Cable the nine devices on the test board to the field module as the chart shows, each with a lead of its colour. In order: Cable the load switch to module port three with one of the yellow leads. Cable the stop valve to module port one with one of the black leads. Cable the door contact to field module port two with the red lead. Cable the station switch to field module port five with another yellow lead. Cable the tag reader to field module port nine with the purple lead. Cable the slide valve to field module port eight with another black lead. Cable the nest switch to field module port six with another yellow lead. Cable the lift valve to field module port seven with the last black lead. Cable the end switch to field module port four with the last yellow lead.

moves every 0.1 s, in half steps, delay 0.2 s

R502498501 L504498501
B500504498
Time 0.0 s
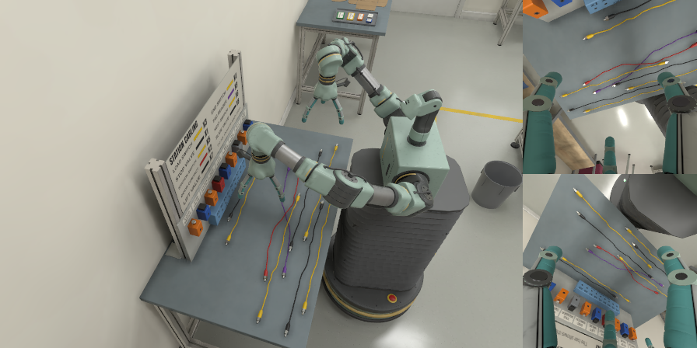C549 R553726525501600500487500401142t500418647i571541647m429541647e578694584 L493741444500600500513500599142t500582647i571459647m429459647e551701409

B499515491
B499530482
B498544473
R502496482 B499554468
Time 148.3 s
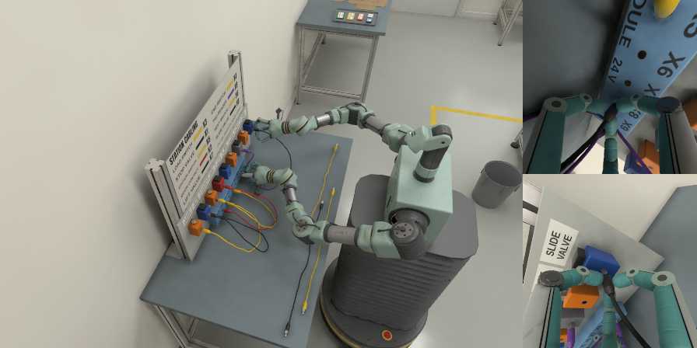C549 R483786570411535529533594488017t500480633i513507631m487507631e601770578 L467815528419536546442441444018t500519632i514492632m485493631e534791432

Li506497502m496495503
R505496498 L507504498m497495503
R508496496 L512502496i506497502m497495503
R517490493497500490500i501501500m499500500 L526494488m497495503
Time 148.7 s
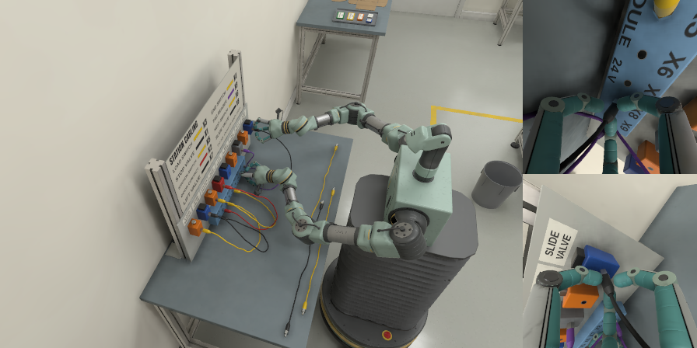C549 R483786570411535529533594488018t500480632i513507631m486508631e601770578 L467815528419536546442441444021t500520633i515491632m484492632e534791432

R527484490493500478500t500501501i502502501m498501501 L542482477m497495503e493512472
R543474486489500464500i503502501 L556454462499506496500
R559468478488500457500 L560422449500512489500
R569466472484502454500m499501501 L559396442499518485500i499501500m500501500
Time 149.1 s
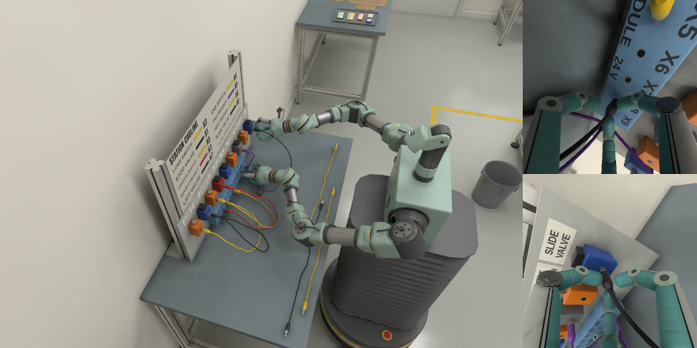C549 R485785570413541528538591486019t500480632i514508631m485508632e602768579 L471814526419537546441441444026t500520633i519489633m483488634e534792430

R573466468483504452500 L556384439498522480500i497502499m502503498
R576470472483510453500 L551382440497524478500i496502499
R577474474482516455500 L548380443496524475500m502503498
R582484478484526462500 L548378443493520472500
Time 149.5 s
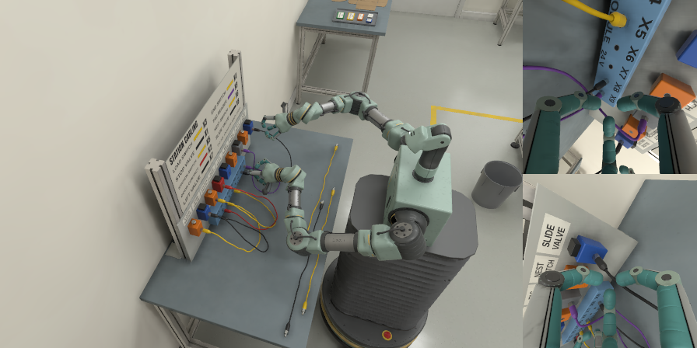C549 R496781566426563525559578479021t500481633i516509632m484509633e603758581 L481800518427543553432446450026t500520633i519489633m482488634e528790419

R582490484484534469500 L549376441489516471500e458398462
R583502487485540476500 L556378439485508471500e463384474
R582508491488544481500 L561384437482500472500e468370482
R580514490491546484500 L571398432480492478500e477368488
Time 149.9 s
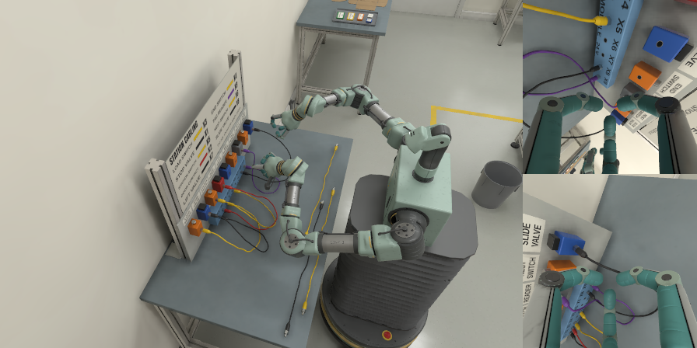C549 R509779563444578527569562463021t500481633i516509632m484509633e602748581 L488782509440555558420456460023t500520633i517490633m483491632e521778410

R579518494492548487500 L578412424477484481500
R578522496493550489500 L587430416478480486500
R577524498493550489500 L595444413477478488500
R577528500496550492500 L600456408476476489500
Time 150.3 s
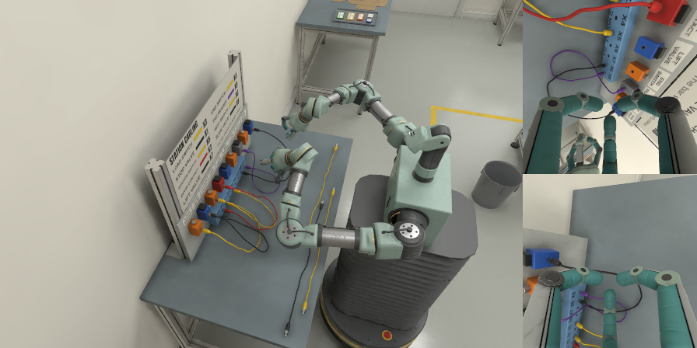C549 R523782562459584535562554443021t500481633i516509632m484509633e604743581 L499767498446568549417462460022t500520633i517490633m483491632e517758407

R575528499498548493500t500496500i504502501m496502500 L603464407476474489500t500504500i504498500m496497501
R575528499502548494500t500495500i505503501m495503500 L604470405476474489500
R575528497504548495500 L602472403476472489500m496498500e545350482
R577526498507548498500 L601472402475474491500
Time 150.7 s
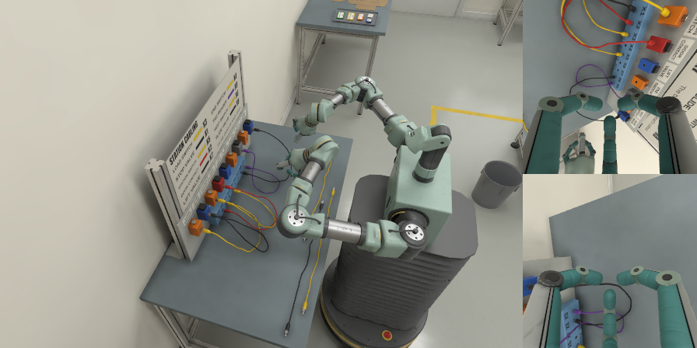C549 R537788563475587543544550426027t500478633i519511633m482510633e606738582 L517760482444577531420461454028t500522633i519489633m481489633e519726402

R578526496511548500500 L600472404475474491500
R577524498514548503500 L600482404477474494500
R577524498516546502500 L599496408477472494500
R578526496518546502500 L584532417476472496500e552428521
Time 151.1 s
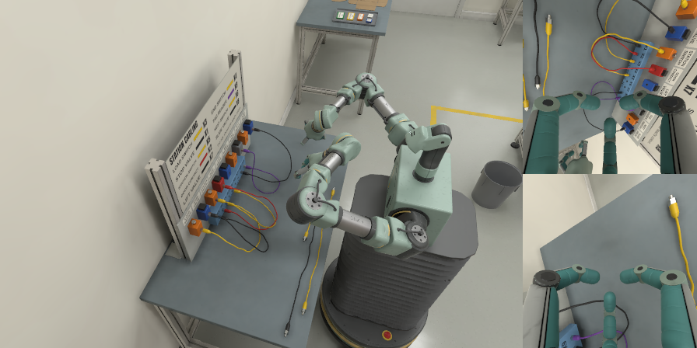C549 R549793563488584552524553419032t500476633i521512633m479512633e606733581 L533756466444582514426458448031t500523633i521488633m479488633e529703399

R580528496518544502500 L564568434476472496500e530468547
R578530496518546502500 L534602457476474496500e502512573
R577528500518544502500 L508618477476474496500e486540588
R573530503516540503500 L494628494476474496500e474564597
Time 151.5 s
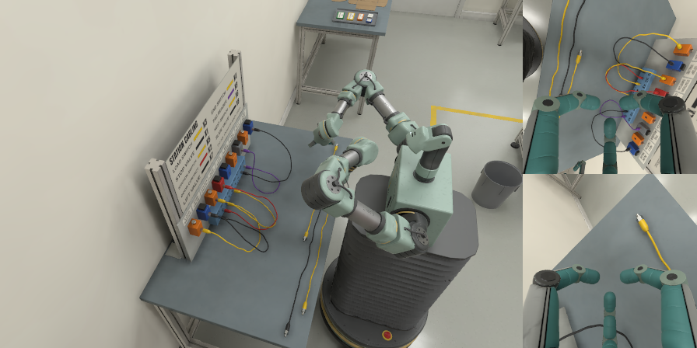C549 R561797563499579561505561421032t500476633i521512633m479512633e604730579 L544762455445583497432453444031t500523633i521488633m479488633e536694402

R572532506514532503500 L487632502477474498500e472582603
R573538511508522501500 L486634504477474498500e473594599
R569544514 L485632501477476500500e475602589
R561554520 L482632496477476500500e477608577
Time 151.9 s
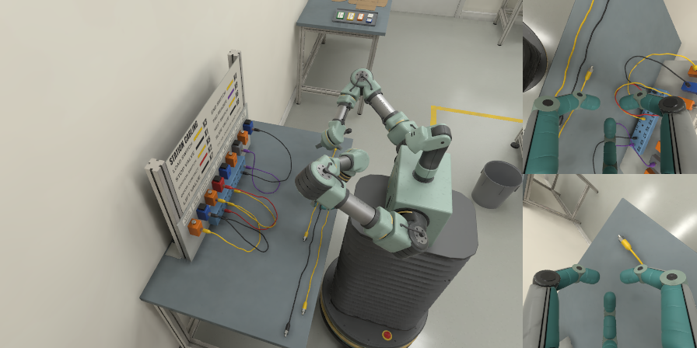C549 R573802564511574566488567427032t500476633i521512633m479512633e601726577 L543783453448583478440447441031t500523633i521488633m479488633e533701417

R549560524 L481632493478476501500e477614564
R533560527 L481624489478476501500
R522554527 L483610488479476499500
R512540521 L485582488481480500500
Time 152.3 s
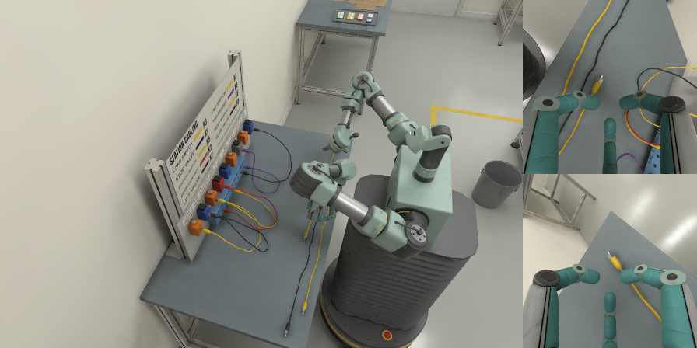C549 R582811568513573567486568428032t500476633i521512633m479512633e605732580 L540805452453579460448439441031t500523633i521488633m479488633e530718431

R505528515 L490556492485482499500
L496528494
R502504501
hold
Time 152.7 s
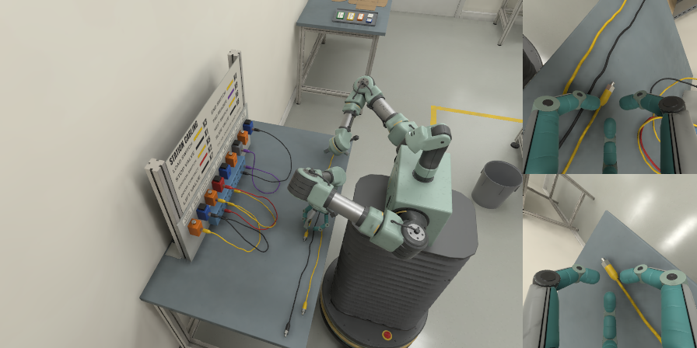C549 R584818572514573567486568428032t500476633i521512633m479512633e609740583 L537819451459573446455432442031t500523633i521488633m479488633e529732438

L501498498500500500500
hold
hold
hold
hold
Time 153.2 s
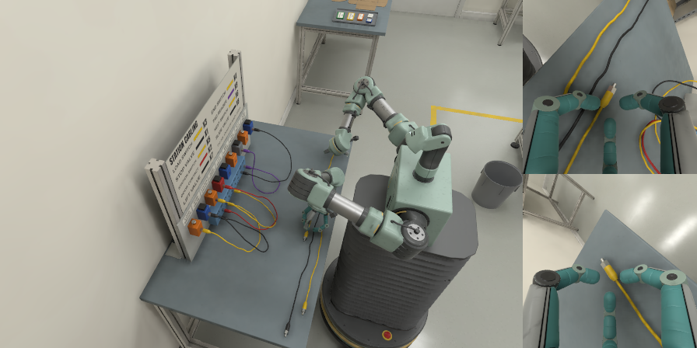C549 R584818572513573567486568428032t500476633i521512633m479512633e609741583 L537819450459573446456432442031t500523633i521488633m479488633e529732438

R503502510 L495504490
R503510522e531532513 L487512483
R504522531e543550517 L481524476
R505530529 L483530477
R503528520 L487530483
R503522510 L493522489
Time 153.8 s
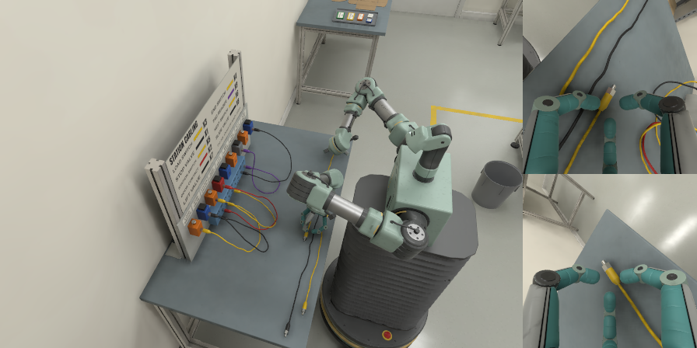C549 R584821575514573567486568428032t500476633i521512633m479512633e614746585 L535821448459573446456432442031t500523633i521488633m479488633e527735436

R502512501 L498512495
Ri500501500
Li501498501
Rt500506500i495500501m504500501 Lt500493499i496500501m504501500
